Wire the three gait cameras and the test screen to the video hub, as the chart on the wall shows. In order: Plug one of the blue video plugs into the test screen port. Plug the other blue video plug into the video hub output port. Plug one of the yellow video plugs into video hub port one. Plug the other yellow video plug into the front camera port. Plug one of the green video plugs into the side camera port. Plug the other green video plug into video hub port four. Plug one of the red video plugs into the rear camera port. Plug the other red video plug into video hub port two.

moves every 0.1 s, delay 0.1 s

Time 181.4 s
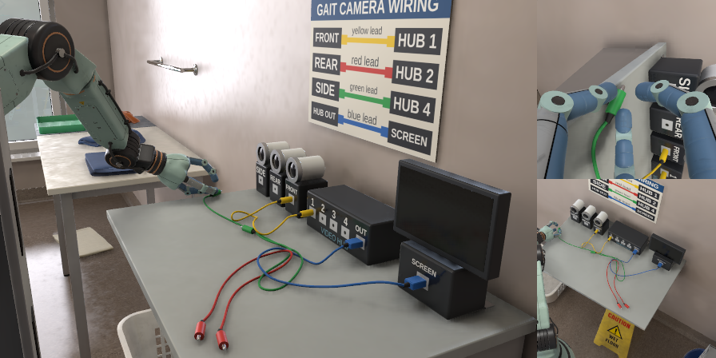C517 R466602562573551546567434466023t500481647i516509646m481507646e403509474

R502500497507490513500m500500501
R502500498506491512500m501500501
R503501498505492512500
R504502499504494511500m500499500
R503502500503496509500m499499500
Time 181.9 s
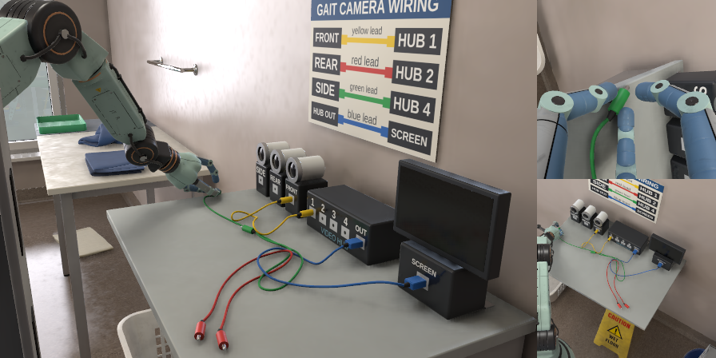C517 R466602561552560561585454472022t500481647i516509646m483508647e409504467

R502501500502497506500m500501499
R501500499501498504500m501502499
R501500499
hold
hold
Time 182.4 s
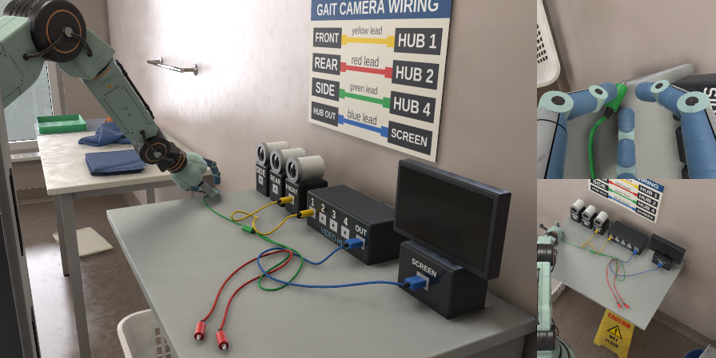C517 R467603561546562564588461474022t500481647i516509646m483510646e411503465

R500501500500498500500
R500501500500497500500
R501501500500494500500
R501501500500492500500
R501502499500491500500
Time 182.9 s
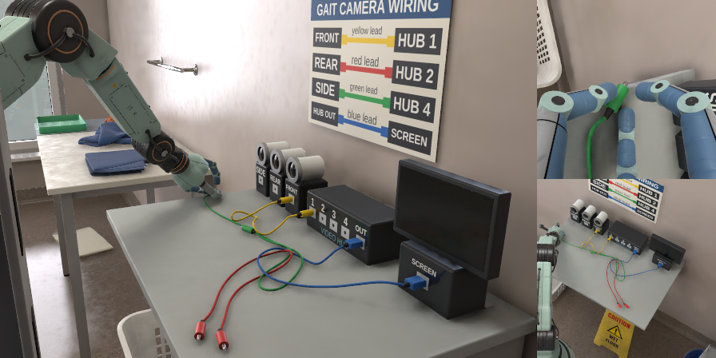C517 R467603561541562567590460481022t500481647i516509646m483510646e413503464

R500502499500491500500
R499502499500492500500
R499502499500495500500
hold
hold
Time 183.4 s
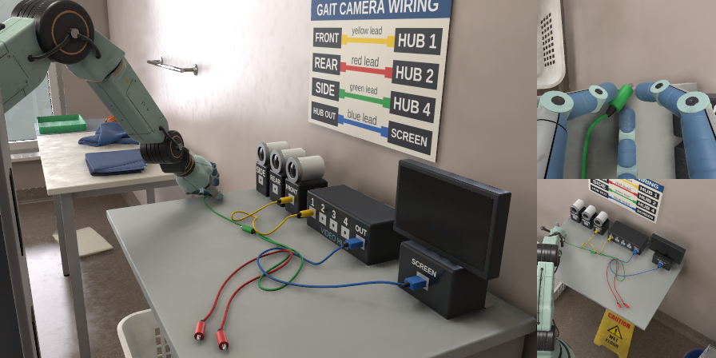C517 R467604561534562571591460491022t500481647i516509646m484510646e415504463

hold
Rt500505500i496498500m503497500
hold
hold
Rt500504499i497498499m503498499
Rt500506497i494497497m506496497
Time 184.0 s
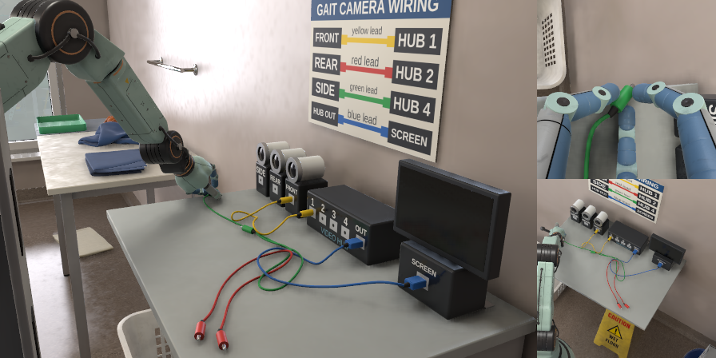C517 R466604561533562571591461491015t500484647i513507646m486508646e415504463

hold
Rt500507497i496498498
Rm503496498
hold
hold
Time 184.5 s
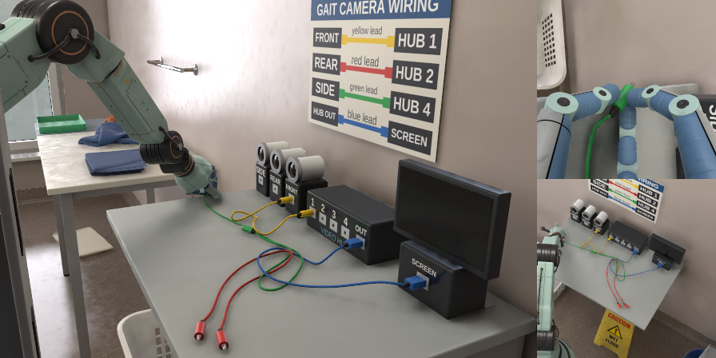C517 R466604561533562571591461491009t500484647i507505644m489508645e415504463

R502499499m502496499
R502498499
R502496500
R501495500
R500497500500501499500i500500501
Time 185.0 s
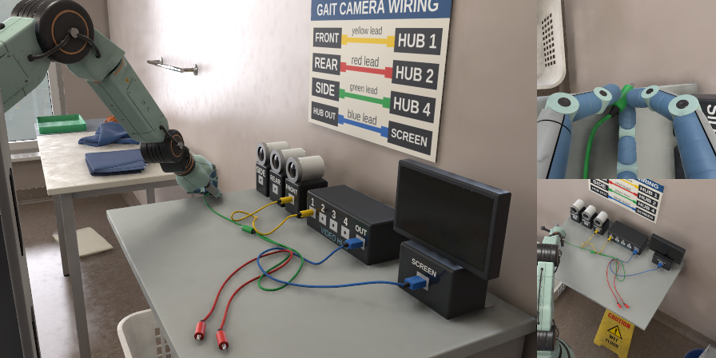C517 R467603561534562571591460491009t500486647i507504644m488508646e415503462

R499499500500503498500t500504498i502501501m502496498
R499500501499506496500
R498500502498508494500
R498500503498510493500t500503499
R497500503497512492500
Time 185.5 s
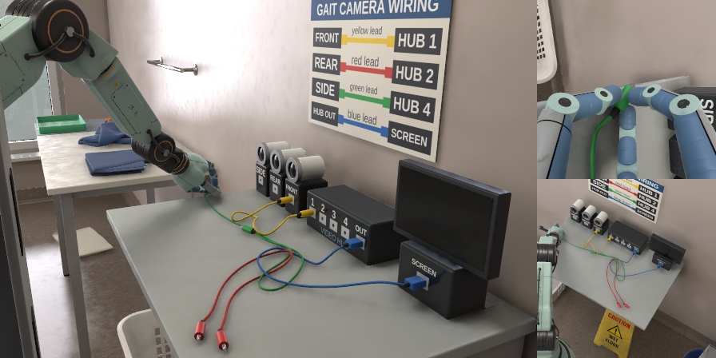C517 R466603562546560566586453482011t500486646i509505645m487509646e411503465

R497501503496514491500
R497501502496515490500i499499500m504494498
R497502502496515490500t500504498i498499499m504494497
R497501503496515490500m505494497
R497501503495514489500i498499499
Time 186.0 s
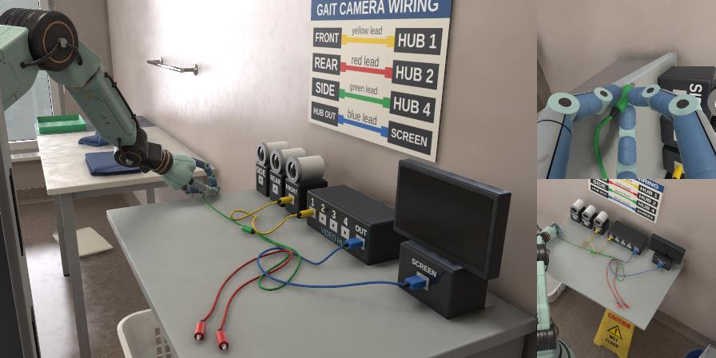C517 R466603562571553546570438465010t500486646i508505644m488508646e403509474

R497501504495514489500
R498501504496513490500
R498501504496511490500
R498501504495509490500
R497503504494508491500
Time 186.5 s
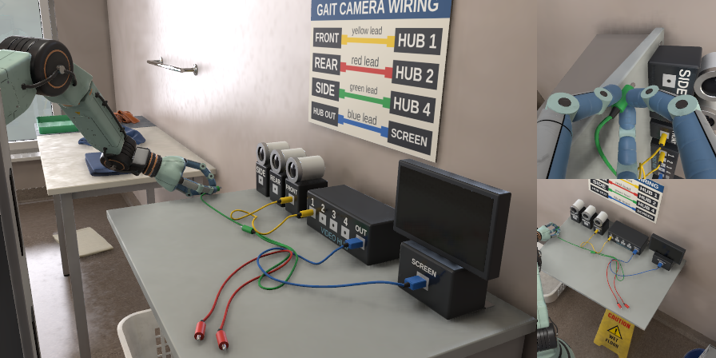C517 R465603564587542525548423459009t500486646i507504644m488508646e397522482

R498504504494507493500
R499505503495506494500i501500500m504494497
R499503502497503496500
R499502500498502497500t500503499i502501501m503495498
hold
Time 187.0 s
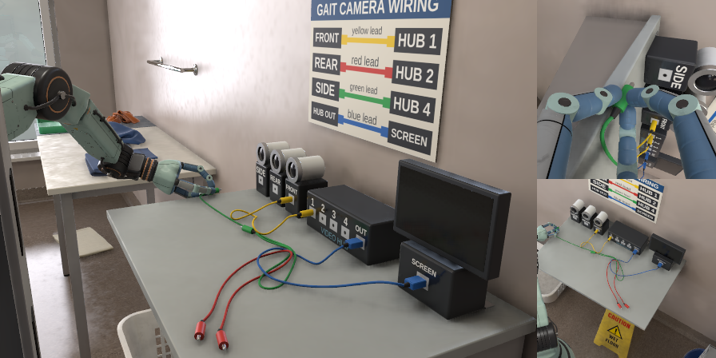C517 R464605564593535513537416461009t500486646i508504644m488509646e394532487

hold
hold
R500500501t500502499m502496498
Rt500501500m501499500
R500502500t500499500m499501500
R500504499t500498500i501501500
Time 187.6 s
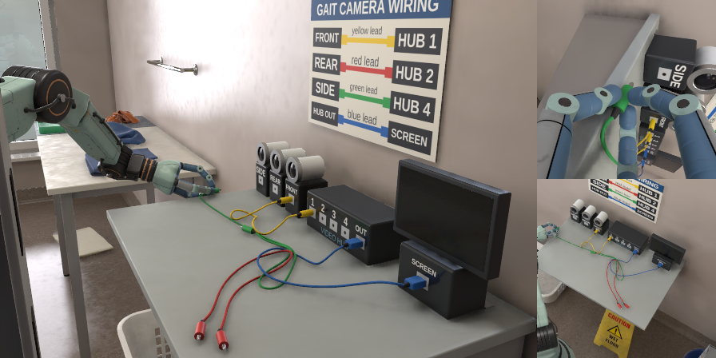C517 R464605565593534513537415461011t500485647i509505644m487510647e394533487

R500504499
R501504500m499499500
R501503500i501500500
R501503499
Rm500498499
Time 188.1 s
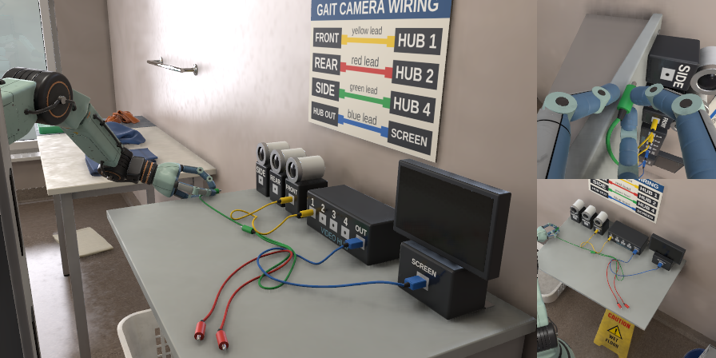C517 R464607564593534513537415461016t500484647i511507645m486511647e394534487

Ri499498499
Ri498497499m500498499
hold
Rt500505500i503500501m499498500
Ri503501501
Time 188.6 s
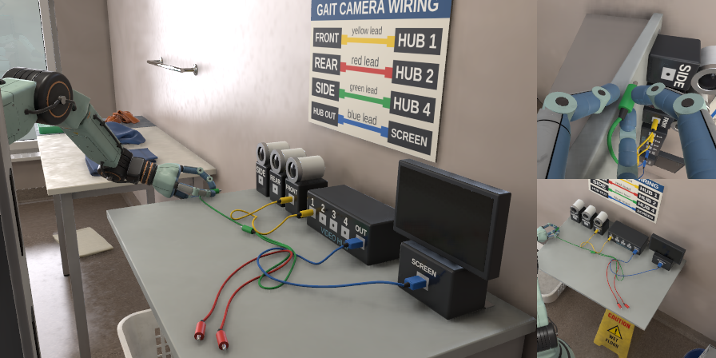C517 R464607564593534513537415461016t500484647i512507645m485510646e394534487

Rt500501500i502500501m500498500
Rt500504497i493496497m507494496
Rt500512492i482490490m518488489
Rt500519487i474485481m526483481
Rt500518489i474485481m525485482
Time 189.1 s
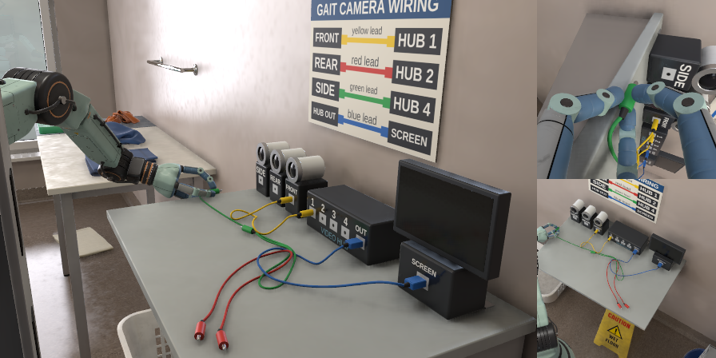C517 R464607564593534513537415461010t500490644i512507645m488508645e394534487

hold
Rt500516490
hold
hold
R499500501
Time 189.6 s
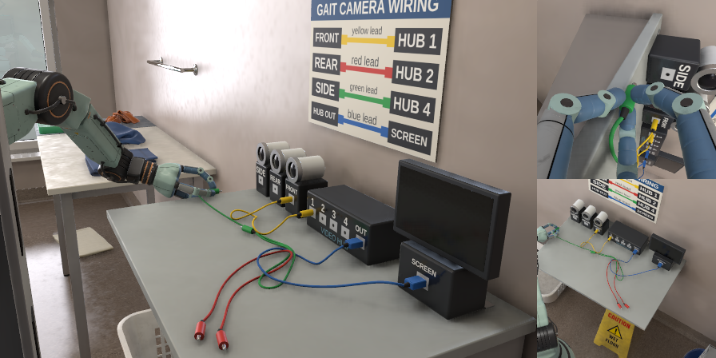C517 R464607564593534513536415461009t500490644i512506645m488508645e394534487

R500498503
R501495504
R503492504501500500500t500514492i477488484m521487486
R509488502505499500500t500510495i482491489m516490491
R514487499509499500500m516490490
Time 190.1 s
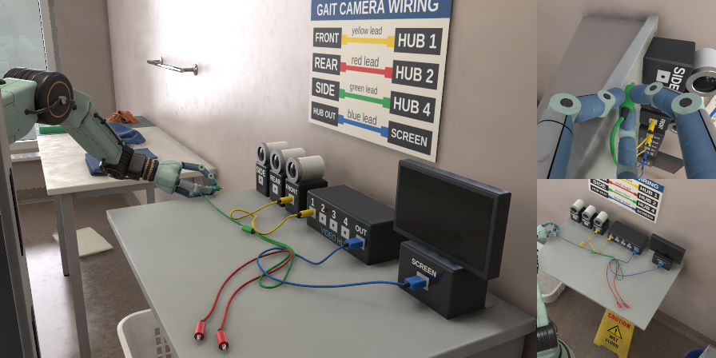C517 R466603566593534515537417459009t500490644i512506645m488508645e395532486

R518489497513499501500
R520492497514499502500t500511494i482491488
R521495495513499503500
R520496494512500504500
R520497493512500505500
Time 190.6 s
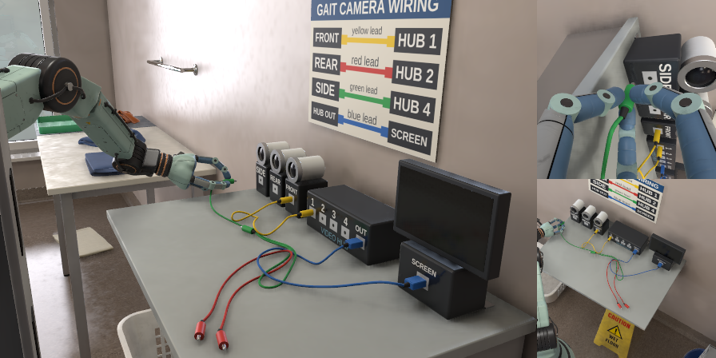C517 R477599564591533523541430441009t500489645i512506645m488508645e401526482

R520498492512500506500
R520498492511500506500
R519498494510500505500
R516500497508500504500
R513500499505500503500
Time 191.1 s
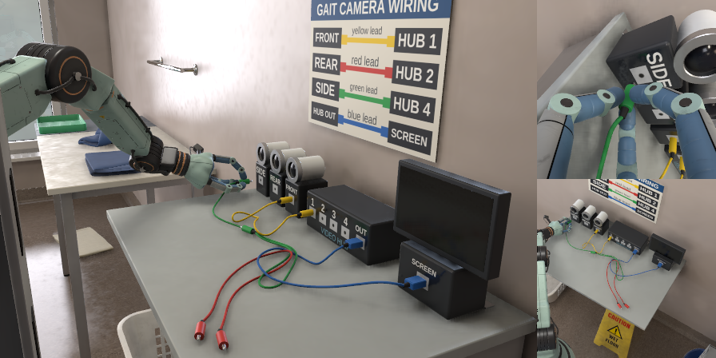C517 R487599561588537530546447429009t500489645i512506645m488508645e408522478

R509500500503499502500
R505500500
R503500500501500500500
hold
hold
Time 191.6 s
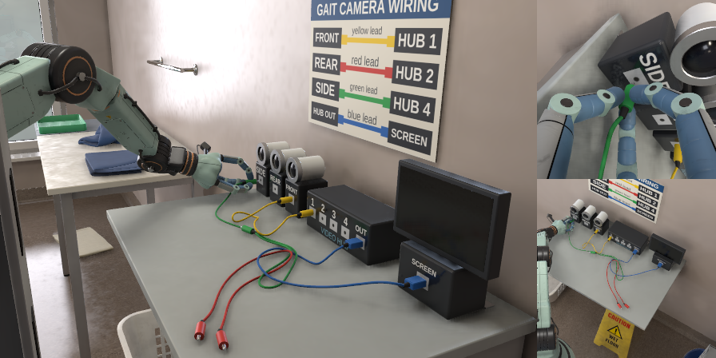C517 R489599561587538532548450427009t500489645i512506645m488508645e409522477

hold
R500500500500500499500
R501500501
R502499502501501498500
R502499502501501498500
R502500502
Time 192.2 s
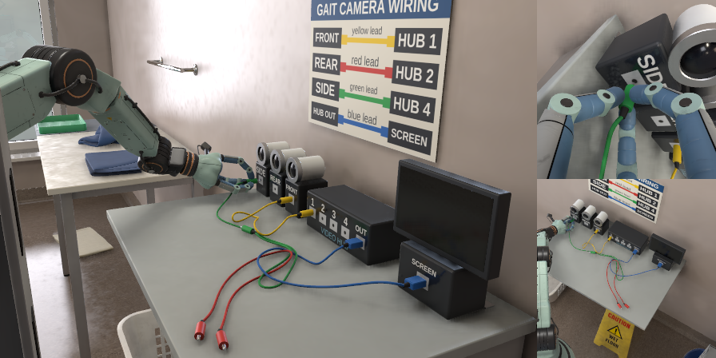C517 R490598562588535531546450427009t500489645i512506645m488508645e409523478

R503500501500500499500
R502500501
R501500501
hold
hold
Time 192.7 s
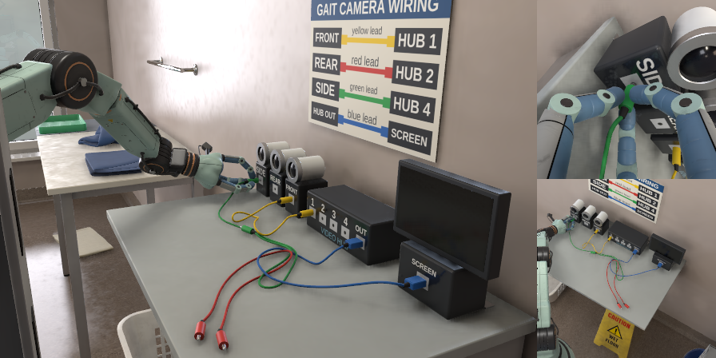C517 R491598562589534531545450427009t500489645i511506645m488507645e410524478

R502500500
hold
R502501500i480490486m518490489
R503501500t500514492i478489484m520489487
R504500500t500516490i476487481m523488484
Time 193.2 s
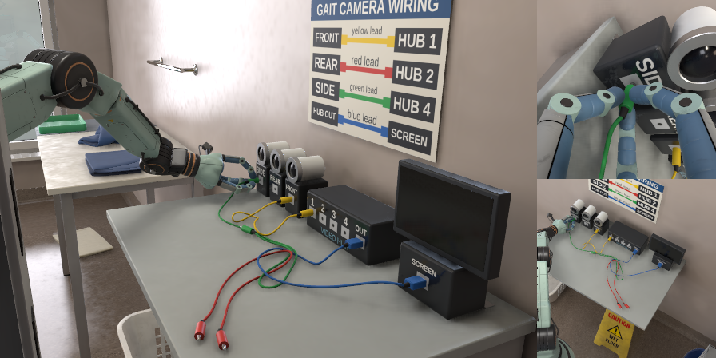C517 R491598562589534531545450427009t500489645i511505645m488507645e410525478

R505500501i475487480m524487483
R505500502t500516490
R505501502
R506501502
R506501503
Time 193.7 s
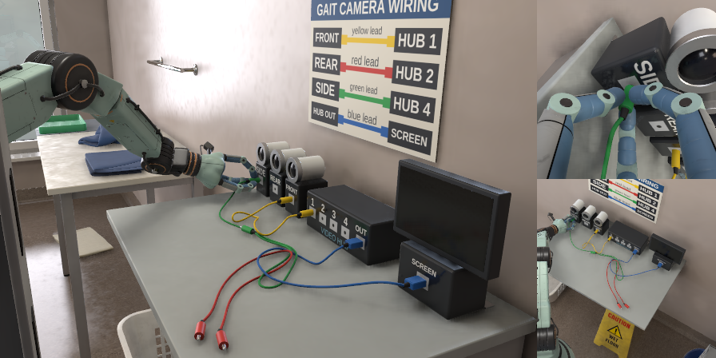C517 R492598563589534531545450427008t500490644i511505644m489507644e410525478

R507502503
R507502502
hold
R505502501
hold
hold
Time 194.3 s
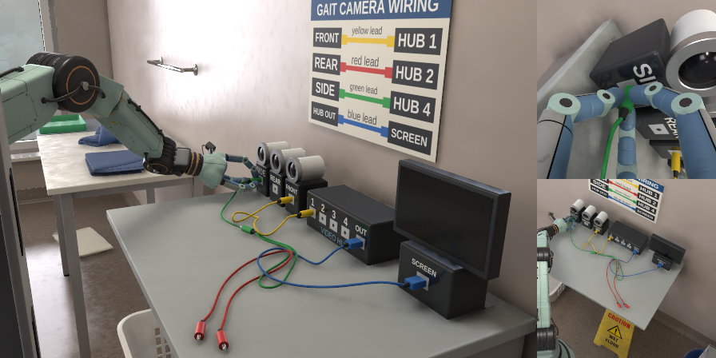C517 R493598563589534531545450427008t500490644i511505644m488507644e411526478

hold
R505502502
hold
R506503502
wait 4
R505503501
R504503501
R503502501
R502502501
R501502500
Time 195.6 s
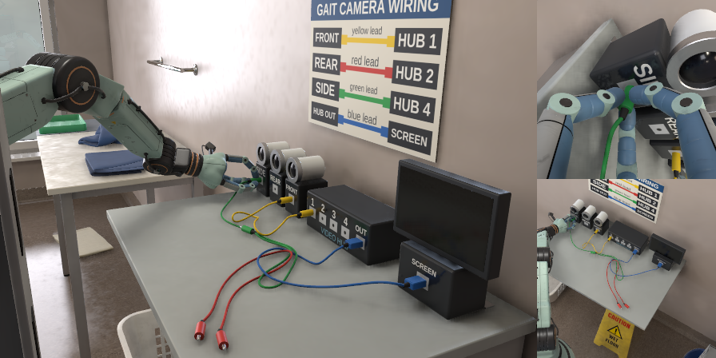C517 R493598563589534531545450426008t500490644i511505644m488507644e411526478

hold
R500501500t500516491m523487485
hold
R500502500t500514492i477488483m520489487
Rt500511494i480490486m517491490
Rt500513493i478488484m519489488
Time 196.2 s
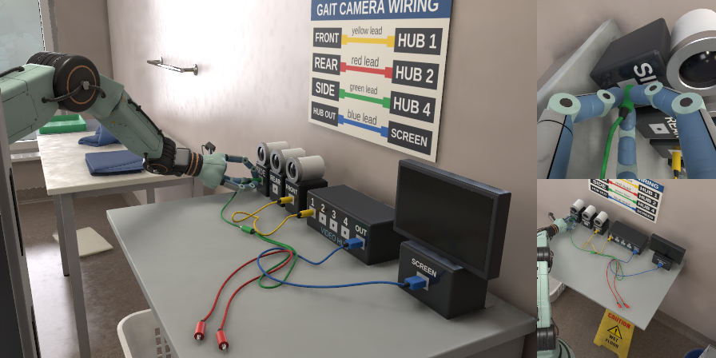C517 R493598563589534531545450426009t500489644i511505644m489507644e410526478

Rt500515491i475487481m522488485
Rt500512493i480489486m518490489
Rt500504498i493496496m506496497
Rt500499500i501501500m499501500
R500501500t500497500i503502500m497502500
Rt500495500i504503500m496502500
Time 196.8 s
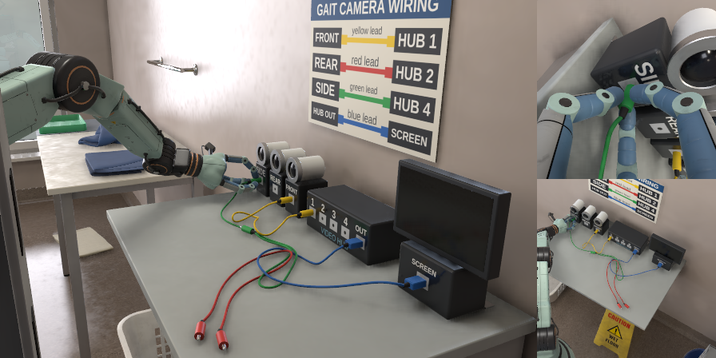C517 R493599563589534531545450426012t500488645i513506645m487509645e410526478

Rt500488501i509506501m491505501
Rm492504502
Rt500492501
Rt500497501i502502501
Rm499500500
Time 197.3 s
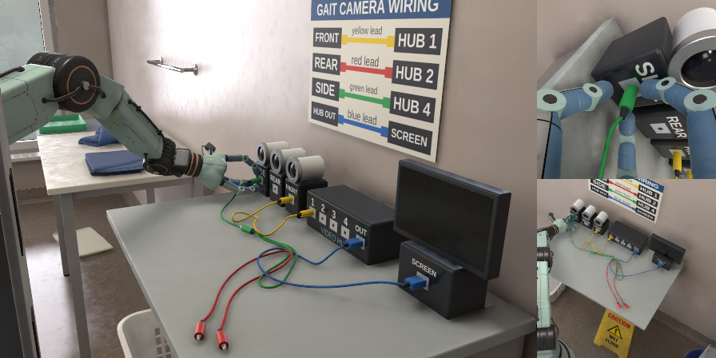C517 R493599563589534531545450427035t500475646i522512646m478513647e410526478

hold
R498498499
R497496499t500499500
R496492498500499501500
R495486496499498502500
R495479493496494506500
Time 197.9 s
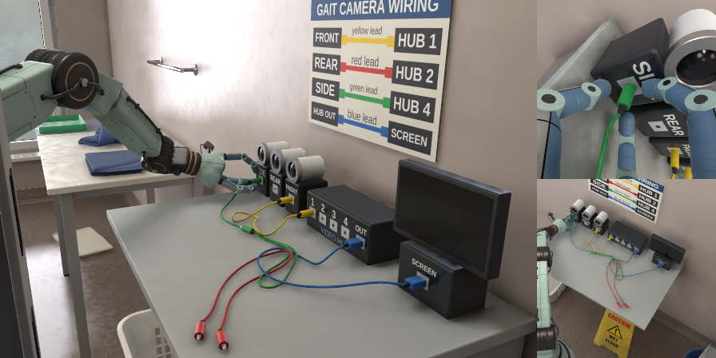C517 R491596562588535532547450427036t500474646i522513646m478513646e410521477

R495475491494489510500
R495480489495487510500
R495488488496487509500
R496494486496486507500
R498494485497485506500
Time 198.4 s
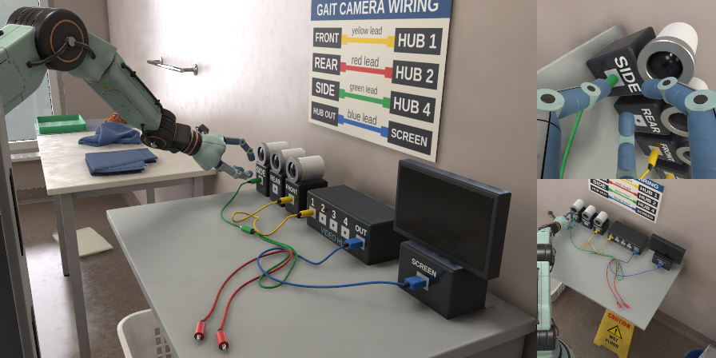C517 R488587557574550545567452443036t500474646i522513646m478513646e411503465

R499494482498484506500
R500495481498485506500
R501497483498487505500
R501499487499490504500
R501499489500492503500
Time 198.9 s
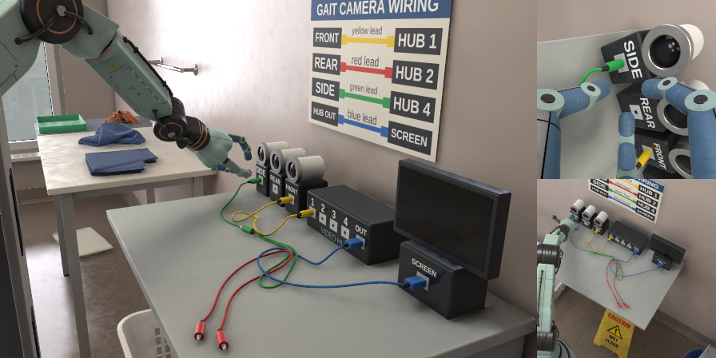C517 R487585549555558560583457465036t500474646i522513646m478513646e415494454

R501499489499492503500
R502500489499493503500
R501500493499496502500
hold
R499500501500499500500
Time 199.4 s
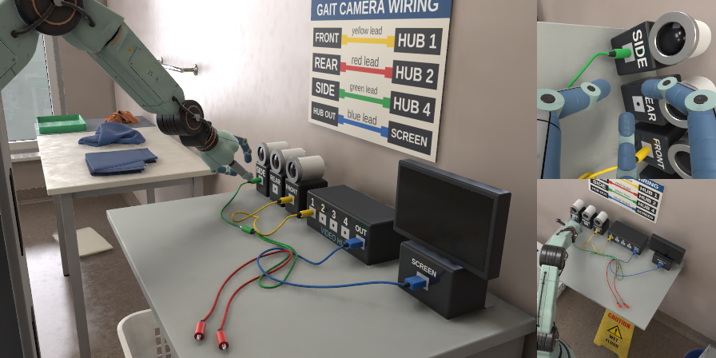C517 R488585544546561564588461474036t500474646i522513646m478513646e417492450

hold
hold
R499500499500499500500
R499500497500498500500
R500499493501496500500
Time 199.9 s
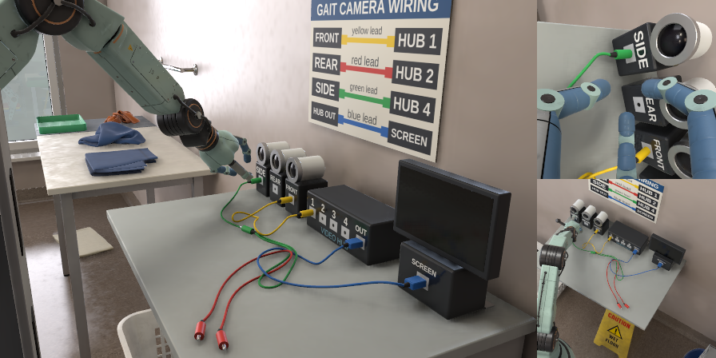C517 R487585544545561565589460476036t500474646i522513646m478513646e417492450

R501499490501493500500
R502500486500490501500
R502501484500488502500
R501501483500488502500
R501501483500488501500
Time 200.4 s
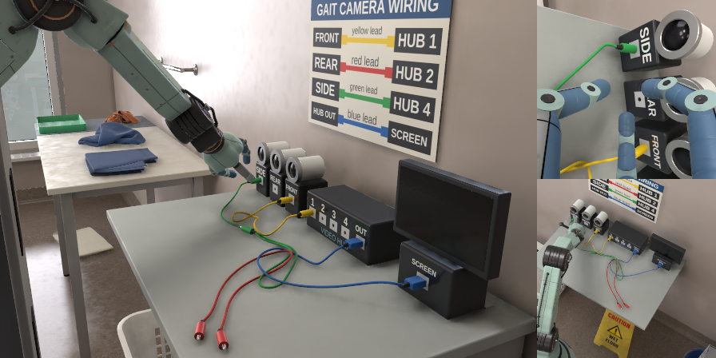C517 R488585537533561572592462490036t500474646i522513646m478513646e421490444

R501501484500488501500
R502501484500487501500
R502501484500488501500
R501501484499488502500
R501500484499488502500
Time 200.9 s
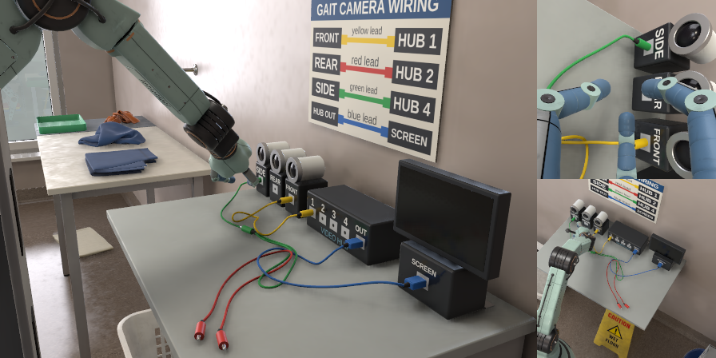C517 R488585529515561577592463511036t500474646i522513646m478513646e426491439

R502501484499488501500
R502502484499488502500
R501502485499488503500
R500502484498488502500
R500502483498488502500
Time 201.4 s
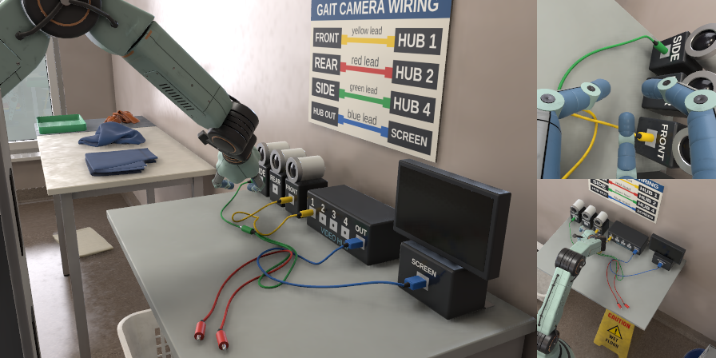C517 R488586520496563577589467532036t500474646i522513646m478513646e432494435

R501502484498488503500
R501503485497487503500
R500504485496487502500
R500505486496488502500
R501506487496488501500
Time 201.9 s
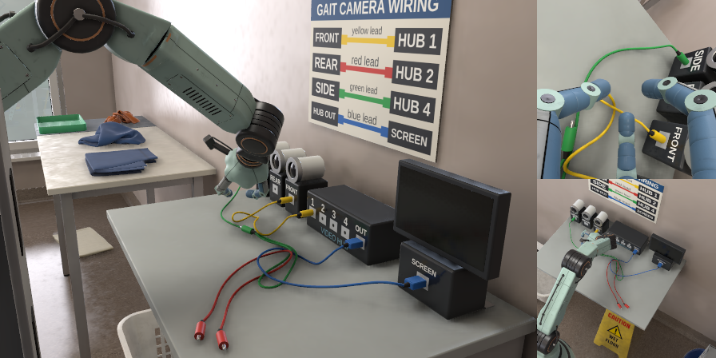C517 R488587511476567570580473553036t500474646i522513646m478513646e438500433

R501507488496488501500
R501506490496489500500
R501506491496489500500
R500506493496489499500
R501507496496489498500
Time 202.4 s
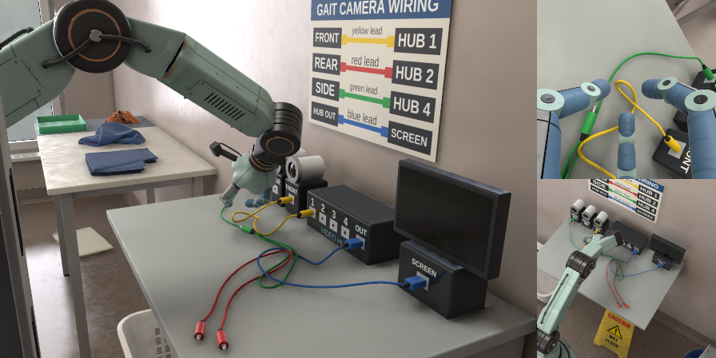C517 R488591505462572558567478571036t500474646i522513646m478513646e442507435

R501511498496488498500
R501515499496488497500
R502516498495491497500
R503515497495494498500
R506511495497497498500
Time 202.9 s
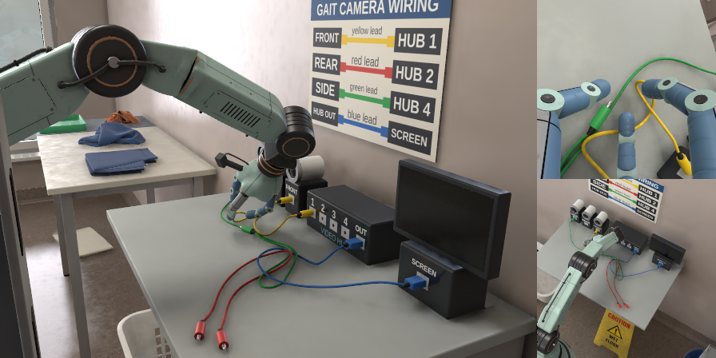C517 R489598503455578544551482584036t500474646i522513646m478513646e446516438

R508507493498499498500
R507504494
R505503496
hold
hold
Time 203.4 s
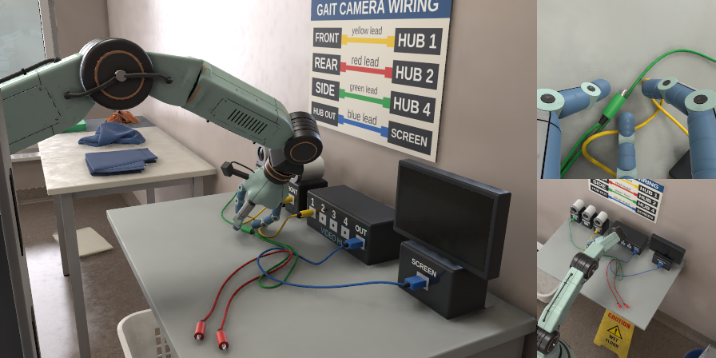C517 R492601500456580541549483586036t500474646i522513646m478513646e447519438

hold
hold
R499500499
R498500498501499500500
R497500497502499500500
R496501496503499500500
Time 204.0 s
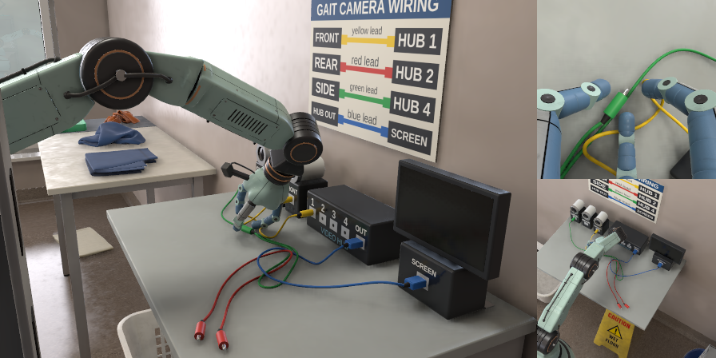C517 R491601500456579542548482586036t500474646i522513646m478513646e447517437

R495501496503499501500
R495501494503499501500
R496501494503499501500
R496500494503499501500
R495500494503498501500
